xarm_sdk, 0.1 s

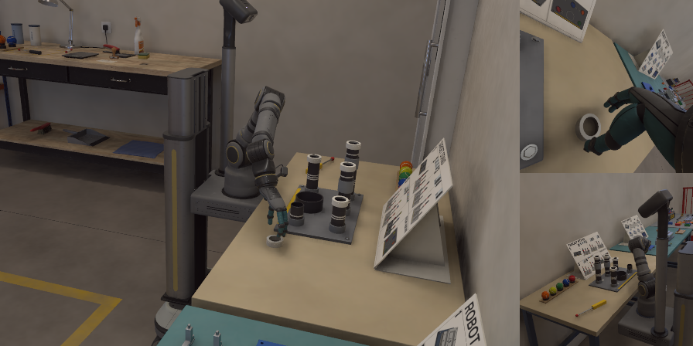R 306 -462 53, 0 0 -100, 64 -77 0, 64, tips 13 1 104, 18 78 105, 4 77 105. Base. Camera 585 -1716 701, -24 90 -36, 96 28 5
arm.set_servo_cartesian([306.2, -462.0, 52.7, -179.8, 0.1, 39.7])
arm.set_gripper_position(672)
arm.move_thumb(13.0, 1.1, 104.4)
arm.move_index(17.9, 77.6, 105.5)
arm.move_middle(3.6, 77.3, 105.5)
base.move(0.0, 0.0, 0.0)

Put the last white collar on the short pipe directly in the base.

arm.set_servo_cartesian([305.6, -462.2, 47.9, -180.2, 0.0, 39.3])
arm.set_gripper_position(671)
arm.move_thumb(13.1, 1.7, 104.4)
arm.move_index(17.9, 77.8, 105.4)
arm.move_middle(3.6, 76.6, 105.4)
